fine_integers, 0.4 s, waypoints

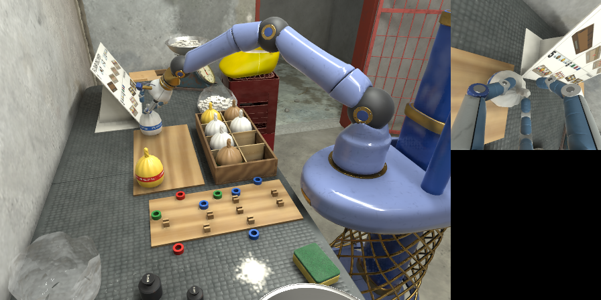R 643 -511 125, 53 -47 -71, -31 -88 36, 40, tips 0 -28 147, 24 14 147, -25 14 147. Base. Camera 591 661 632, -18 -83 -53, -98 22 -1
64323,-51143,12491,25353,-2487,8558,4038,0,-2815,14675,2428,1414,14655,-2457,1406,14702,0,0,0

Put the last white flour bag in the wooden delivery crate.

64303,-51150,12511,25344,-2489,8564,2962,0,-1815,14775,2439,1385,14661,-1757,1006,14802,5,11,0
